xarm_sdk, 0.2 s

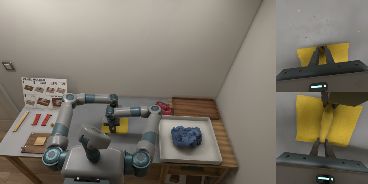R 496 4 14, 0 0 -100, 4 -100 0, 22. L 637 3 15, 0 0 -100, 4 -100 0, 22. Base. Camera -354 -232 1349, 71 2 -70, 5 -100 2
right.set_servo_cartesian([496.2, 4.4, 13.9, 179.9, -0.3, 2.5])
right.set_gripper_position(144)
left.set_servo_cartesian([636.9, 3.4, 14.6, 179.9, 0.1, 2.5])
left.set_gripper_position(147)
base.move(0.0, 0.0, 0.0)

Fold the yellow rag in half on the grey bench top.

right.set_servo_cartesian([495.0, 3.5, 10.0, 179.8, -0.1, 2.5])
right.set_gripper_position(140)
left.set_servo_cartesian([637.2, 4.0, 9.6, 180.1, 0.3, 2.5])
left.set_gripper_position(140)
